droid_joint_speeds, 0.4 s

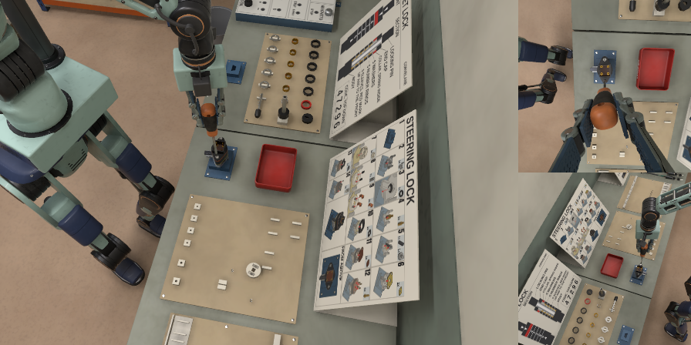R joints 4 13 32 116 -9 53 86, 395 171 1053, 0 0 -100, 80 60 0, 31. Torso joints 398. Base. Camera 762 -244 1768, -24 42 -87, 87 50 0

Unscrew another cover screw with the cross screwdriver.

[-0.07, 0.02, -0.08, 0.03, 0.01, -0.05, 0.84, 0.84, 0.000, 0.000, 0.000, 0.000]
